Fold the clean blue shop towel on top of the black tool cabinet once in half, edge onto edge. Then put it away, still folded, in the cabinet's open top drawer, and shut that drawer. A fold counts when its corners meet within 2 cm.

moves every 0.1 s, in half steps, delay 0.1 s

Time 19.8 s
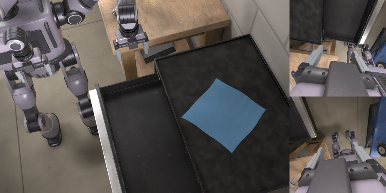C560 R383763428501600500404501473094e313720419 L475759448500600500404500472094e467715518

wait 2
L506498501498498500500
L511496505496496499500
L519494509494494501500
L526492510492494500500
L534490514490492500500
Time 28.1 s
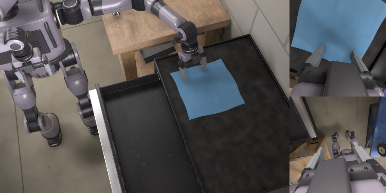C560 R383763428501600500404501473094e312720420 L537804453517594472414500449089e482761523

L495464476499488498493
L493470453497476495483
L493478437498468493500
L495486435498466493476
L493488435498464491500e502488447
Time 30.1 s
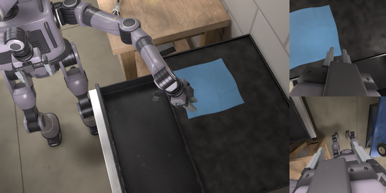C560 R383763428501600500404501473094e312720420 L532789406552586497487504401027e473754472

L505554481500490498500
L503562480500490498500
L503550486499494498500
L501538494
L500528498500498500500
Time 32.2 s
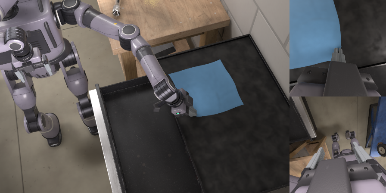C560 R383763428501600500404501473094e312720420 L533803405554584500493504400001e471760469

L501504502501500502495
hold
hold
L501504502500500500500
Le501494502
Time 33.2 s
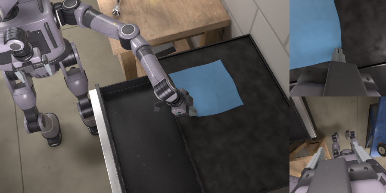C560 R383763428501600500404501473094e312720420 L533803405553585500494504400001e472759470

L496430542494486501500
L496434544494486501500
L495438548492486500500
L495444554488486497500
L496450559486486497500
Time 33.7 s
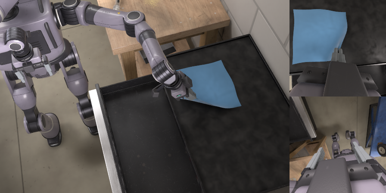C560 R383763428501600500404501473094e312720420 L532786416554584501505498400001e478753483

L498454561484484498500
L497456563484484498500
L498464551486488499500e511496558
L499480531492494498500
L500492510
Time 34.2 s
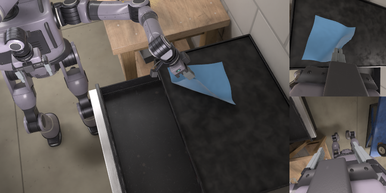C560 R383763428501600500404501473094e312719420 L531774433556583496518483403001e482752501

L500500502500498500500
hold
L500500500
hold
hold
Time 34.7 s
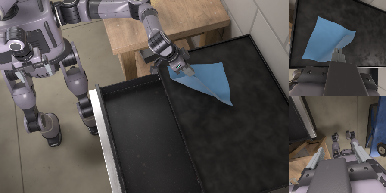C560 R383763428501600500404501473094e312719420 L531773433557582496519483403001e483752501

hold
L483506521494506501500
L465514541490512500500
L458516556485514501500
L458516554485514501500
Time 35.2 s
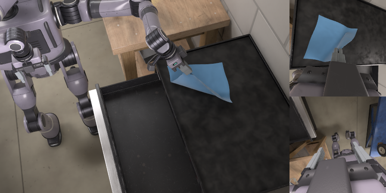C560 R383763428501600500404501473094e312719420 L528775437557582491515479403001e483755509

L459520552485514501500
L461524550485512501500
L467532550483508502500e476532585
L477540546483504502500e472536582
L481548543482502500500
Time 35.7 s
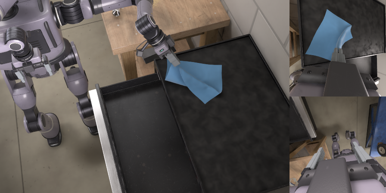C560 R383763428501600500404501473094e312720420 L518781451555579474505466406001e480762533

L484548539482500500500
L489534528488500499500
L495518513
L499506504
L500502502500500502500
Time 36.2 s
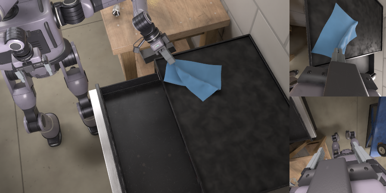C560 R383763428501600500404501473094e312720420 L514790459555575464503455411001e473768548

hold
hold
hold
L501508504494512501500
L500516508487524501500
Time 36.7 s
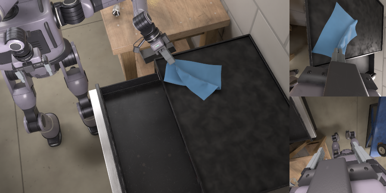C560 R383763428501600500404501473094e312720420 L514791459553575461501453412001e472769549

L501520515484528500500
L499518514484526500500
L500516518485522501500e464526537
L503514523487516501500e465528533
L504512526489508502500
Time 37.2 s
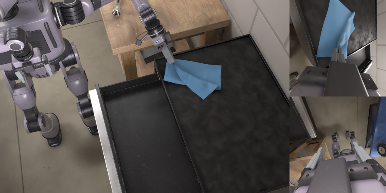C560 R383763428501600500404501473094e312720420 L514796464542569441484442420001e463775560

L502510525491502502500
L500506516
hold
hold
hold
hold
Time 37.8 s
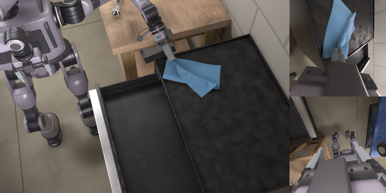C560 R383763428501600500404501473094e312720420 L515797467541567438484439423001e459777563

L500506508500502500500
L501510515500502500514
L499510512
L499504504
hold
L500496502
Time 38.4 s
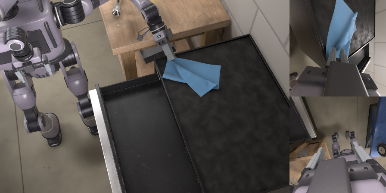C560 R383763428501600500404501473094e312720420 L514799469541567438483439423015e457777565

L494474509
L490452514502502499500
L501444496515512497500
L513452470528526494504e560468449
L528466445537536492500
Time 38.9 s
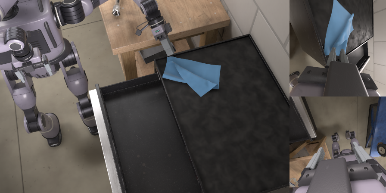C560 R383763428501600500404501473094e312720420 L514791471539569439480442421015e459775564

L536480437541540491506
L537486431545542492500
L539486431546542490509
L539486431546542490500
L542486430544542490500
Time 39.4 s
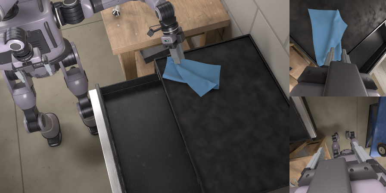C560 R383763428501600500404501473094e312720420 L522784455525587457447476419024e478763538

L547492423539538491500
L552500420533530491500
L552512420522518493500
L549522425509508496500
L537520449
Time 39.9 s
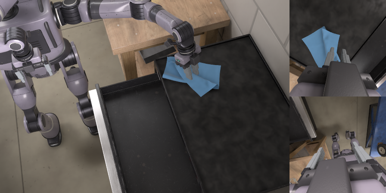C560 R383763428501600500404501473094e312720420 L534783435521596480424503435024e483755501

L520510476
L510502494499498496500
hold
hold
L502500500
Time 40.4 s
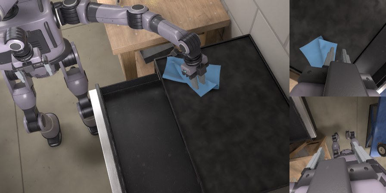C560 R383763428501600500404501473094e312720420 L539786427522596480423504436024e480754490

hold
hold
L508532500500504500500
L516564502501506502500e501514496
L518578502501506502500
L512566501502506500500
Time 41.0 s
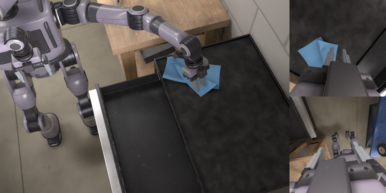C560 R383763428501600500404501473094e312719420 L541795428521596481422504438024e481757490

L506550501
L502534500
L500518500
hold
hold
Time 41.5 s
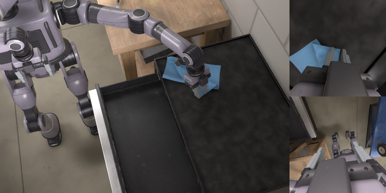C560 R383763428501600500404501473094e312719420 L542804428520596481420505440024e481760490

L500502500500500500494
L500504500
hold
L502504500
L502504500500500500491
L503504503500500500491
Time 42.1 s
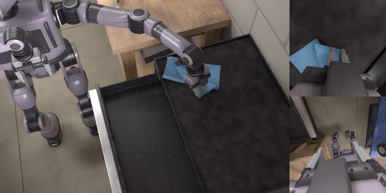C560 R383763428501600500404501473094e312720420 L542804428521596480420505440009e481760490

L505504503500500502497
L507504506
L509504506
L509504506
L509504506502500500497
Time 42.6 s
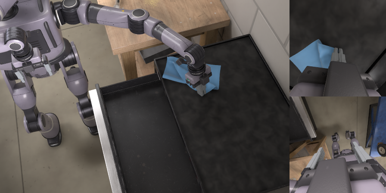C560 R383763428501600500404501473094e312720420 L543804429520596480420504440003e481760489

hold
L503504503500500498505
hold
hold
L502504500502500500495
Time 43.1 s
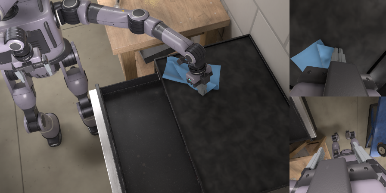C560 R383763428501600500404501473094e312720420 L544804429520596480420504440003e481760489

hold
hold
hold
hold
hold
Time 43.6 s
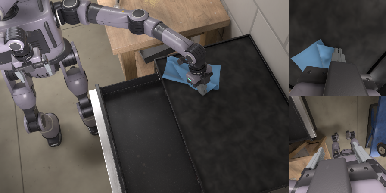C560 R383763428501600500404501473094e312720420 L544804429520596481420505440001e480760489

hold
L501492504498494501500
L503470513493482504500
L506448520488472505500
L507438522488468505500
L507438522490466506500
L507438522490466506500
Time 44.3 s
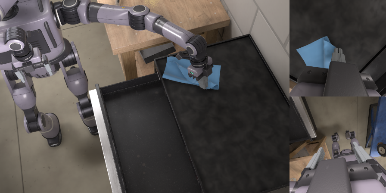C560 R383763428501600500404501473094e312720420 L545796433521595478432498427001e481757493

L507440522488468505500
L507440522488468505500
L506450520491472504500
L503468511495484503500
L501488504498494501500
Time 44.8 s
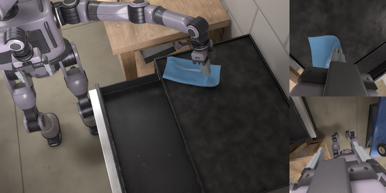C560 R383763428501600500404501473094e312720420 L547780439523594475456487411001e482752496

L500498500500498500500
hold
hold
L500500500
hold
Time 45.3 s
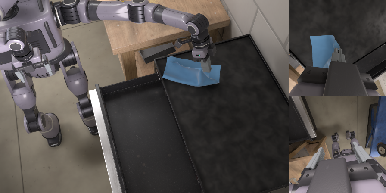C560 R383763428501600500404501473094e312720420 L547778439523594475459487410001e481751496

L505502505498496501500
L521506524490488506500
L537512542481480510500
L545518552477478511500
L544522550479478511500
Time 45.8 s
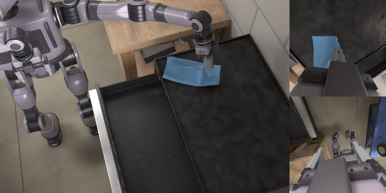C560 R383763428501600500404501473094e312720420 L551780444522593471466479408001e482752497

L539528544479484509500
L533536541480490507500
L531544542480494506500
L524542537483496504500
L515528524489498502500
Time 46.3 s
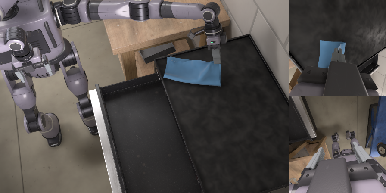C560 R383763428501600500404501473094e312720420 L561788455519588456480459411001e483754500

L506514510496498501500
hold
hold
hold
L505512515498494500500
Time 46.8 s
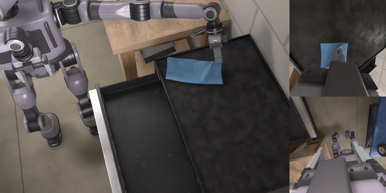C560 R383763428501600500404501473094e312720420 L562792459518586452482455413001e483756502

L509524531498488501500
L509530539495486503500
L507526530491490502500
L506526526487496501500
L507524522487498501514
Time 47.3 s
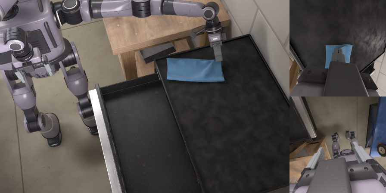C560 R383763428501600500404501473094e312720420 L564799466522583448490449414001e484762514

L505516514492500500500
hold
hold
hold
hold
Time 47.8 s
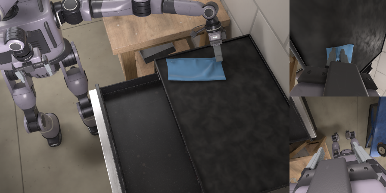C560 R383763428501600500404501473094e312720420 L565801468522581445490446416015e483762515

L500496502
L496478507
L495458513502500500496
L495454503515498495500
L495464485531498489492
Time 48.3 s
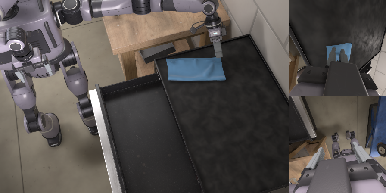C560 R383763428501600500404501473094e312720420 L564795470522582447490448415015e483761517

L500482465543498484500
L504496458550496481495e500482438
L505502452552496482500
L506500456550496481500
L503502470534498488500
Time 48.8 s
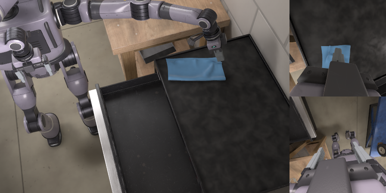C560 R383763428501600500404501473094e312720420 L565792460536592484488487402000e483757505

L501500486518498494500
L500500498
L500500498500500498500
hold
hold
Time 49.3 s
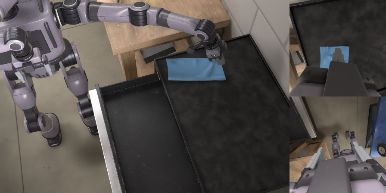C560 R383763428501600500404501473094e312720420 L565792457541591495489500401000e482756496

L500516527501492504515
L500532551501484506520
L501540554501482504500
L500538533500488502500
L499532514
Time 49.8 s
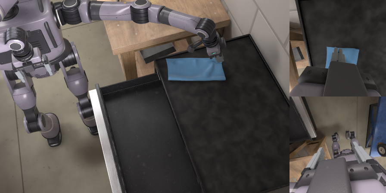C560 R383763428501600500404501473094e312720420 L566798466538592500498500400017e483759502

L499526504
L500516500500500502500
hold
hold
L500498500500500500490
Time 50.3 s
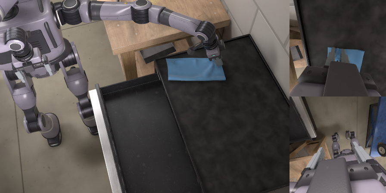C560 R383763428501600500404501473094e312720420 L565803467537593500500500400020e483761504

L500500502
hold
hold
hold
L500500498
L500500498500500500490
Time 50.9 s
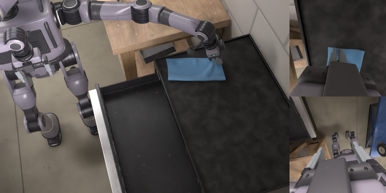C560 R383763428501600500404501473094e312720420 L565803467537593500500500400010e483761504

hold
L500496500
L501480496
L504460491
L509446490498494500500
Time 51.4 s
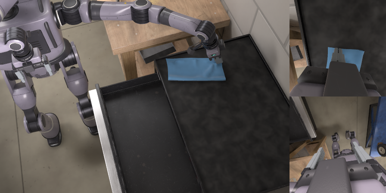C560 R383763428501600500404501473094e312720420 L566801467537593500500500400001e483760503

L512442495494488499500
L509442504488482497500
L507444512484478496500
L503454523479476495500
L495466528477478494500
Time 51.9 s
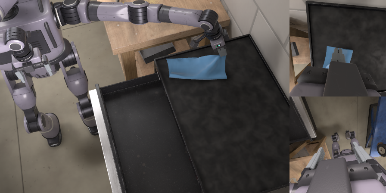C560 R383763428501600500404501473094e312720420 L568787466539592497511492401001e482752496

L494482525481484495500
L495492511
L498498501496498499500
hold
L500500502
